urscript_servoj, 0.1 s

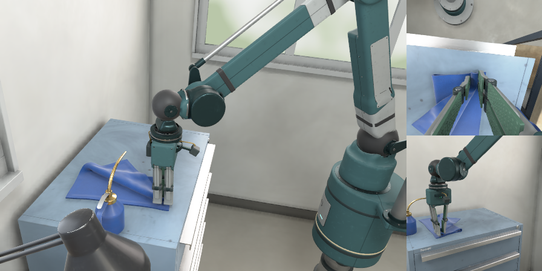R joints -28 28 129 0 90 23, 739 370 37, 0 0 -100, -8 100 0, 22. Torso joints 180. Camera 550 1191 718, 9 -87 -48, -98 -15 9
servoj([-0.4808, 0.4809, 2.2487, -0.0001, 1.5729, 0.3979])
rq_move(221)
set_torso([0.180])

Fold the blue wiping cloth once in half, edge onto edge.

servoj([-0.4817, 0.4805, 2.2463, 0.0007, 1.5728, 0.3993])
